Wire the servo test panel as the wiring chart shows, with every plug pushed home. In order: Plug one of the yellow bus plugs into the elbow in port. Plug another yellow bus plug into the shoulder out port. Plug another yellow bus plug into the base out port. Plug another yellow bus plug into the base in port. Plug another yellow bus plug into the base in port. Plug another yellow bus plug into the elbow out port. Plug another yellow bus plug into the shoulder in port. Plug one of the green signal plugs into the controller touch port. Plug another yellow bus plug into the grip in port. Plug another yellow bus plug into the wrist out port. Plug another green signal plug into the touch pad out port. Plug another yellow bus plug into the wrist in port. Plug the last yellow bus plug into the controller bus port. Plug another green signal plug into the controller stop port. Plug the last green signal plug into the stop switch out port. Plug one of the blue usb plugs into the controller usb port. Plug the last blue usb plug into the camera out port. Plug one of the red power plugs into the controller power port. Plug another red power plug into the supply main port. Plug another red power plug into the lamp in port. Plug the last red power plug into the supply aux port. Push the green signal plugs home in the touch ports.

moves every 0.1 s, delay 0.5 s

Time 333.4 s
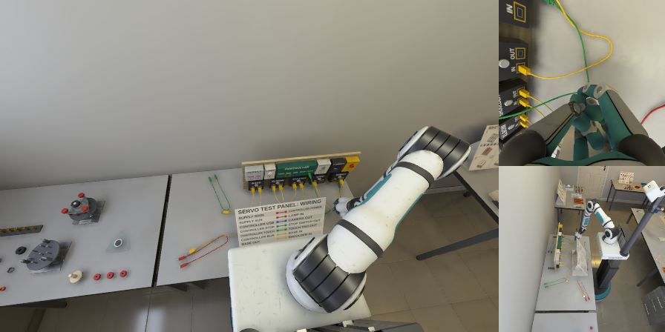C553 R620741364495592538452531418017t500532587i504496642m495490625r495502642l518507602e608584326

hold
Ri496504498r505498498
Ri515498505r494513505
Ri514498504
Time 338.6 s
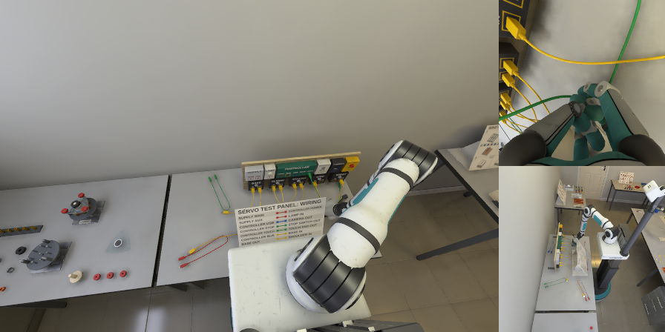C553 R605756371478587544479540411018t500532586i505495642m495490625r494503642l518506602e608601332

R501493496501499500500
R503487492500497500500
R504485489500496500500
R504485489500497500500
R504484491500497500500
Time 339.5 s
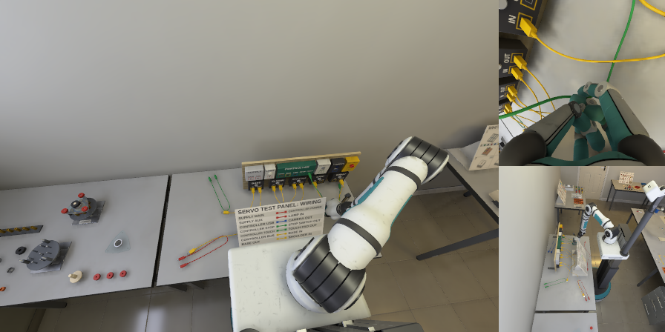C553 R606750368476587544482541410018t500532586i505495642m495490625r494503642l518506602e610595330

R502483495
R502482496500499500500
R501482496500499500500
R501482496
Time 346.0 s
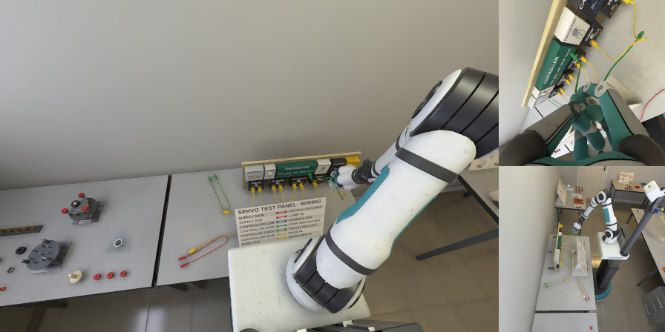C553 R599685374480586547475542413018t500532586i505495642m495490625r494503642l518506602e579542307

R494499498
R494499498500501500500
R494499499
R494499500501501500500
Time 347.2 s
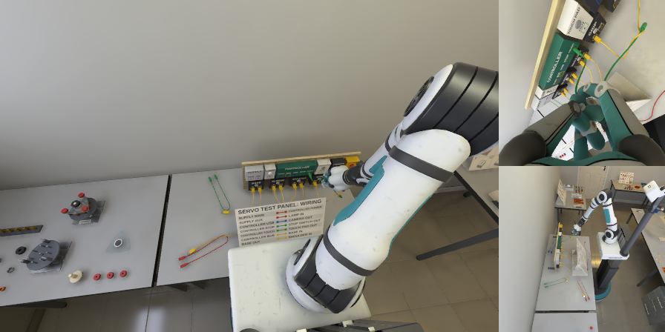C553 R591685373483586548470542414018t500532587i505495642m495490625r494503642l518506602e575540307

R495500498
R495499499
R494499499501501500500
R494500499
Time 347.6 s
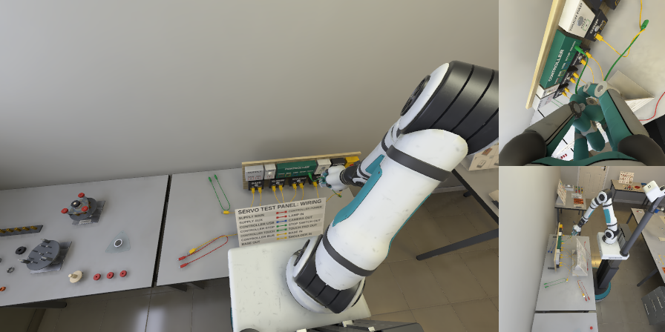C553 R589685374483586548469542415018t500532586i505495642m495490625r494503642l518506602e574539307

R494500499
R494500500
R494500500
R495500499
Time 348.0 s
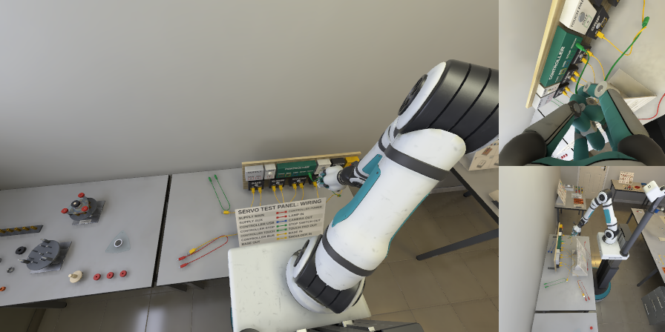C553 R587685373483586548469542415018t500532587i505495642m495490625r494503642l518506602e572539307

R495499499
R494500499
R494500500500501500500
R494500499
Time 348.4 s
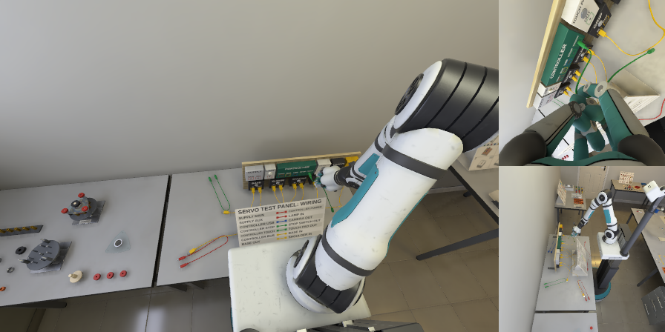C553 R584685374484586549468542415018t500532586i505495642m495490625r494503642l518506602e571539308

R495500499
R495501499
R494501499
R494500499
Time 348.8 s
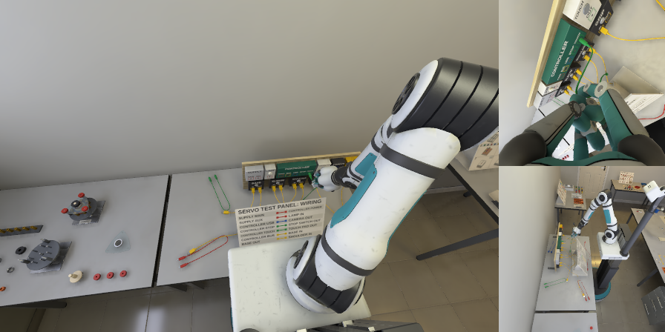C553 R581686374484586549468542415018t500532587i505495642m495490625r494503642l518506602e570539308

R495500500
R495501500
R495501500499500501500
R494500499
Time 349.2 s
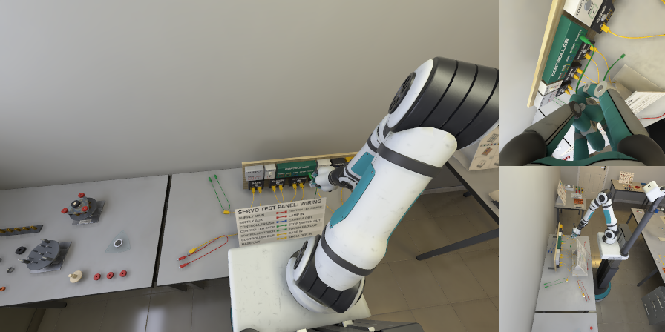C553 R579686374484586549467542415018t500532586i505495642m495490625r494503642l518506602e569539309

R494500499
R495501499
R495501500
R495501500500501500500
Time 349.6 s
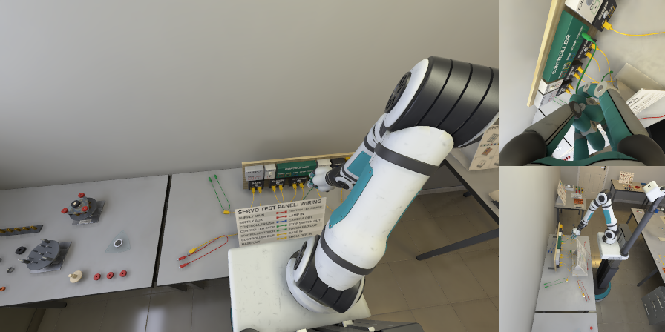C553 R577687374484586549467542415018t500532586i505495642m495490625r494503642l518506602e568539309

R495502499
R495502499
R495501499
R494501499
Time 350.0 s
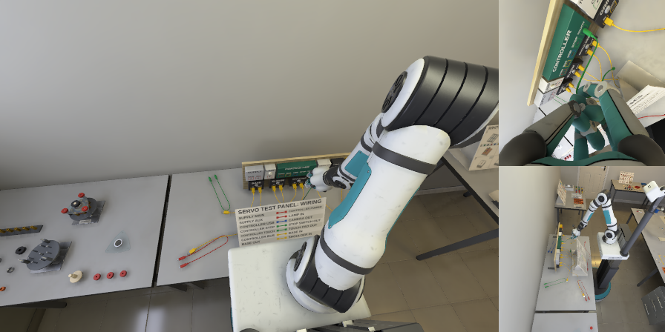C553 R574688374483586548467541415018t500532586i505495642m495490625r494503642l518506602e568539310

R494501500500501500500
R495501500
R495502499
R495502499
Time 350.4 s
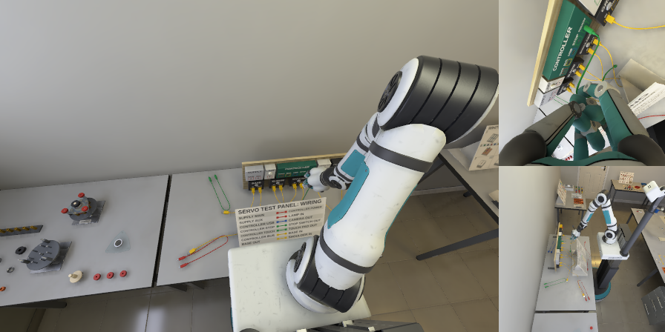C553 R572688374484586548466541415018t500532586i505495642m495490625r494503642l518506602e567539311

R495501500500501500500
R495501500
R495501499
R495501499500501500500
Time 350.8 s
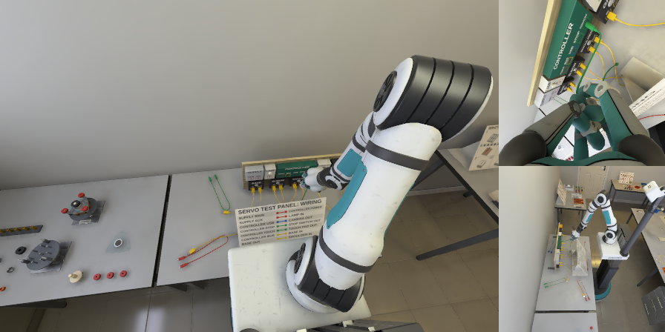C553 R570689374484586548466541416018t500532587i505495642m495490625r494503642l518506602e566539312

R495501500
R495502500
R495502499
R495501499
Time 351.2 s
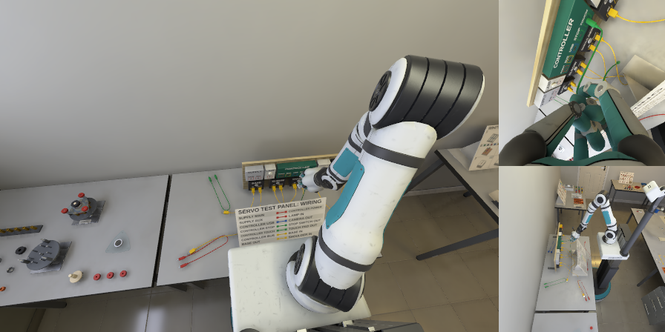C553 R567690375485586548465541416018t500532586i505495642m495490625r494503642l518506602e564540314

hold
hold
R500500499500501500500
hold
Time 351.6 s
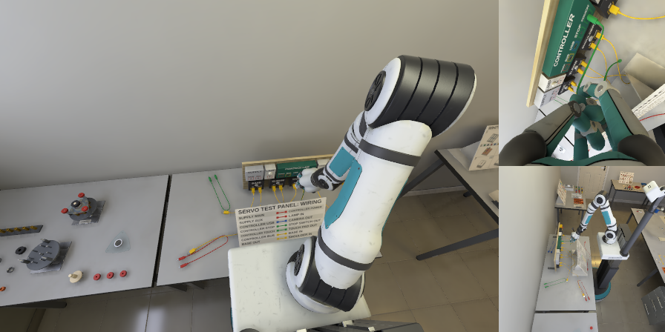C553 R565691375485586548464541416018t500532587i505495642m495490625r494503642l518506602e563540315

R500499499500500500500
hold
hold
hold
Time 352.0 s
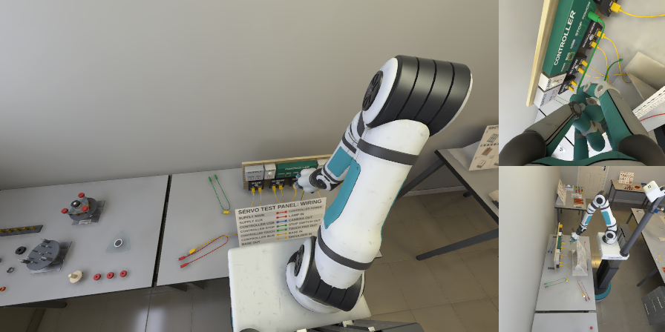C553 R564692375485586548464541416018t500532586i505495642m495490625r494503642l518506602e563541315

hold
R501499499
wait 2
R501499498
hold
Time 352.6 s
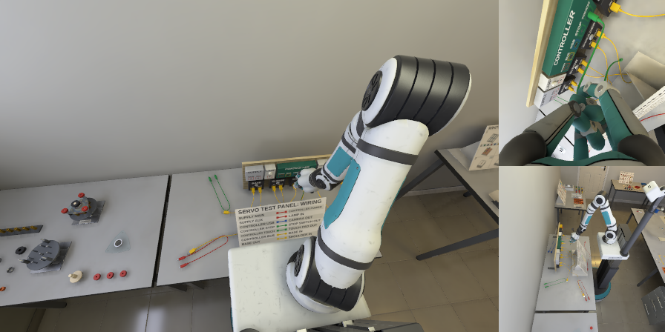C553 R564692375486586548464541416018t500532586i505495642m495490625r494503642l518506602e563541316

hold
R508497497500499500500
R515495495501498500500
R519494494502497500500
R519495493502497500500
R519496493502497501500
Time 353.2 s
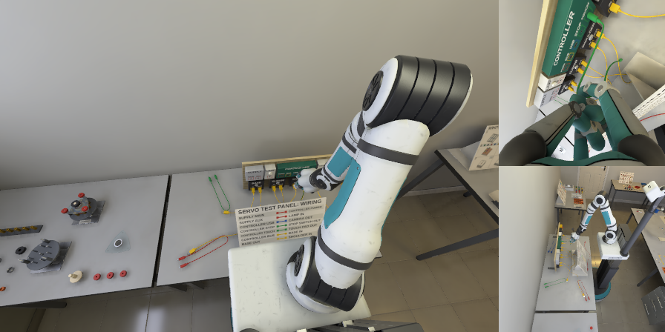C553 R564692375486586548464541416018t500533586i505495642m495490625r494503642l518506602e563541315

R520497492
R520498492501498500500
R519499492
R517502491500499501500
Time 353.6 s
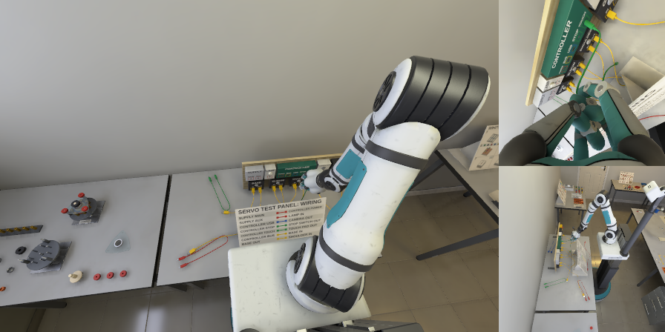C553 R570690373484586549466542416018t500532586i505495642m495490625r494503642l518506602e566540313

R516505490499498502500
R517506491499497501500
R519505494500497500500
R519502498501498499500
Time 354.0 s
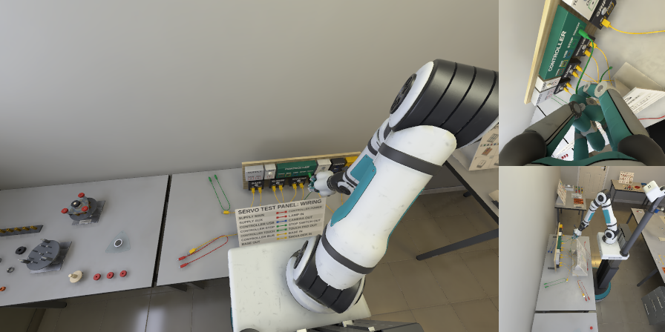C553 R579689370482585550469543415018t500532586i505495642m495490625r494503642l518506602e571540310

R520499501502498499500
R520498501502499499500
R519500500501500498500
R518503496499500498500
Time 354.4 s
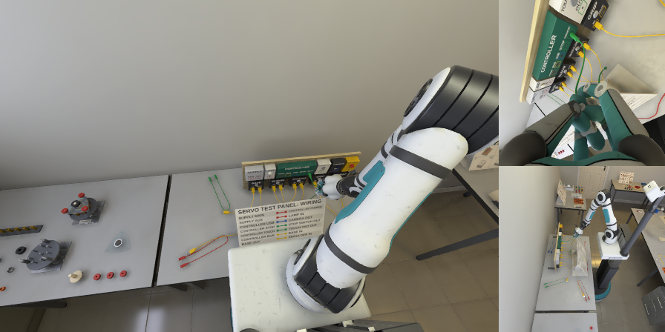C553 R586691367479585549471542414018t500532587i505495642m495490625r494503642l518506602e577542310

R517506493
R515508491499501499500
R514510490498501499500
R512512490497500499500
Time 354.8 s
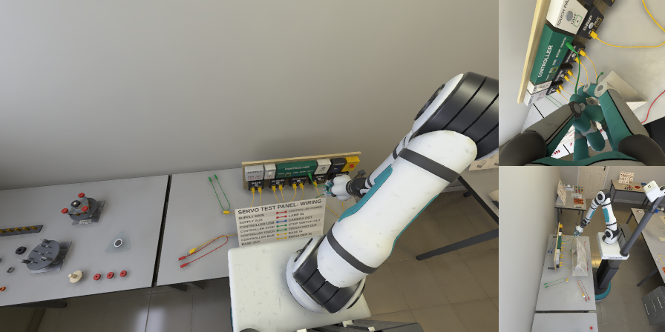C553 R595692367479584550474545415018t500532586i505495642m495490625r494503642l518506602e582544309

R511514491497500499500
R510515495498500500500
R509516499498499500500
R510516503499498500500
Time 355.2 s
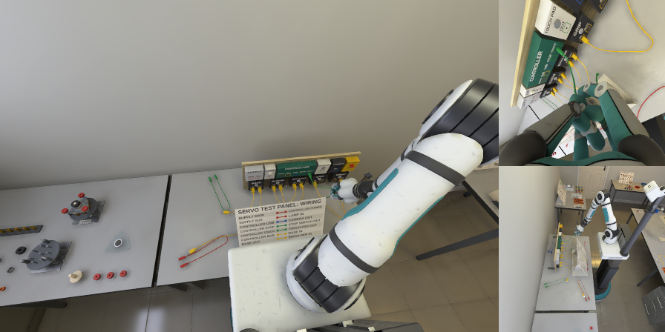C553 R602695364480585549474544414018t500533587i505495642m495490625r494503642l518506602e587546309

R511514505
R512513505
R514512505499501499500
R514512506
